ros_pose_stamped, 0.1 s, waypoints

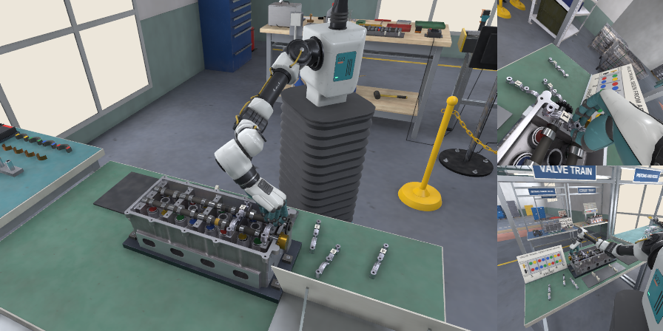R 516 -488 184, 3 2 -100, 69 73 3, 12, tips 15 32 124, 24 59 126, 6 59 126, -10 40 59, -21 39 54. Base. Camera 1159 -775 853, -78 27 -57, 34 94 -3
pose: {position: {x: 0.5164, y: -0.4879, z: 0.1844}, orientation: {x: 0.369, y: 0.929, z: 0.016, w: 0.008}}
gripper: {position: 0.0115}
thumb: {thumb_x: 0.0151, thumb_y: 0.0321, thumb_z: 0.1240}
index: {index_x: 0.0236, index_y: 0.0586, index_z: 0.1255}
middle: {middle_x: 0.0059, middle_y: 0.0586, middle_z: 0.1255}
ring: {ring_x: -0.0096, ring_y: 0.0398, ring_z: 0.0592}
little: {little_x: -0.0205, little_y: 0.0385, little_z: 0.0539}
base: {forward: 0.0000, left: 0.0000, turn_left: 0.000}

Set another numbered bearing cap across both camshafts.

pose: {position: {x: 0.5165, y: -0.4882, z: 0.1845}, orientation: {x: 0.370, y: 0.929, z: 0.015, w: 0.008}}
gripper: {position: 0.0000}
thumb: {thumb_x: 0.0160, thumb_y: 0.0433, thumb_z: 0.1207}
index: {index_x: 0.0226, index_y: 0.0536, index_z: 0.1236}
middle: {middle_x: 0.0064, middle_y: 0.0537, middle_z: 0.1235}
ring: {ring_x: -0.0098, ring_y: 0.0401, ring_z: 0.0596}
little: {little_x: -0.0199, little_y: 0.0384, little_z: 0.0540}
base: {forward: 0.0003, left: 0.0000, turn_left: 0.000}
